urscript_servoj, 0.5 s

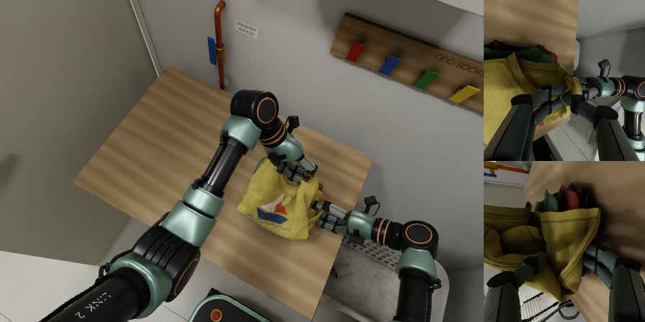R joints 25 -4 54 55 -82 81, 536 0 865, 0 85 -53, 0 -53 -85, 55, tips 0 -36 145, 12 36 146, -12 36 146. L joints 29 -3 77 36 -101 99, 568 74 962, 1 -61 -79, -1 -79 61, 0, tips 0 5 142, 12 -7 144, -12 -7 145. Torso joints 811. Base. Camera 275 97 1608, 36 18 -91, 48 -88 2
servoj([0.4284, -0.0737, 0.9423, 0.9630, -1.4292, 1.4207]) # right
rq_move(144) # right
set_thumb([0.000, -0.036, 0.145]) # right
set_index([0.012, 0.036, 0.146]) # right
set_middle([-0.012, 0.036, 0.146]) # right
servoj([0.5005, -0.0485, 1.3391, 0.6286, -1.7626, 1.7365]) # left
rq_move(255) # left
set_thumb([0.000, 0.005, 0.142]) # left
set_index([0.012, -0.007, 0.144]) # left
set_middle([-0.012, -0.007, 0.145]) # left
set_torso([0.811])
set_base([0.000, 0.000, 0.0000])

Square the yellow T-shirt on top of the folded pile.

servoj([0.5298, -0.0681, 0.7956, 0.9775, -1.4019, 1.3827]) # right
rq_move(162) # right
set_thumb([0.000, -0.030, 0.144]) # right
set_index([0.012, 0.031, 0.146]) # right
set_middle([-0.012, 0.031, 0.146]) # right
servoj([0.5001, -0.0484, 1.3399, 0.6289, -1.7629, 1.7366]) # left
set_thumb([0.000, -0.016, 0.129]) # left
set_index([0.012, 0.010, 0.135]) # left
set_middle([-0.012, 0.011, 0.136]) # left
